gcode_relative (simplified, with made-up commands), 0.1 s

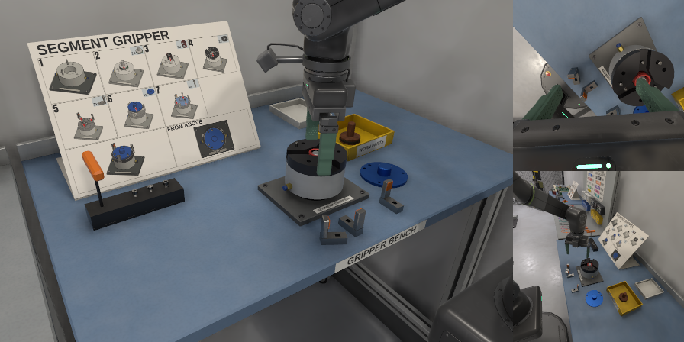R 411 162 144, 0 0 -100, 86 -51 1, 110. Base. Camera -38 579 459, 72 -48 -51, -55 -84 1

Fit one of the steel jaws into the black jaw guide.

G91 G1 X-15.8 Y5.5 Z-11.1
